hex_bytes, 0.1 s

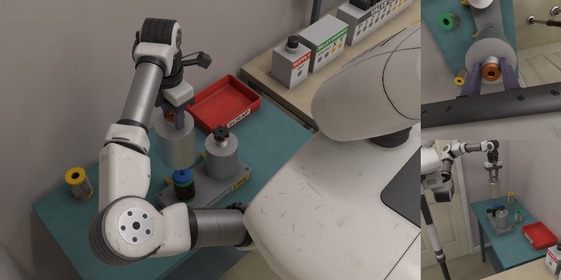R -112 728 651, 0 100 0, 65 0 -76, 32. Base. Camera 1091, -3 78 63, 100 4 0

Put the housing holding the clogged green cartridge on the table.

7E67D9801800800800FF2800800800
